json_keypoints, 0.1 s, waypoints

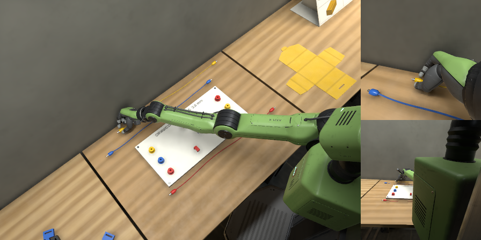R 817 -6 15, 31 49 -81, 91 -41 10, 9, tips 17 28 124, 15 61 125, 7 42 73, -10 40 66. Base. Camera 258 398 1104, 27 -43 -86, -90 -43 -6
{"arm": {"points": [779.8, -65.5, 113.0, 803.8, -0.3, 14.1, 830.1, -12.2, 16.8], "thumb": [17.0, 27.9, 124.3], "index": [15.5, 61.3, 124.6], "middle": [6.8, 42.4, 72.9], "ring": [-9.9, 40.3, 66.5]}, "base": [0.0, 0.0, 0.000]}

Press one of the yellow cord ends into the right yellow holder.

{"arm": {"points": [781.2, -80.5, 115.8, 803.1, -14.4, 15.7, 841.8, -32.5, 21.5], "thumb": [13.7, 30.0, 123.9], "index": [10.1, 87.8, 124.8], "middle": [5.8, 47.4, 78.0], "ring": [-9.9, 40.3, 66.6]}, "base": [-0.3, 0.0, 0.002]}
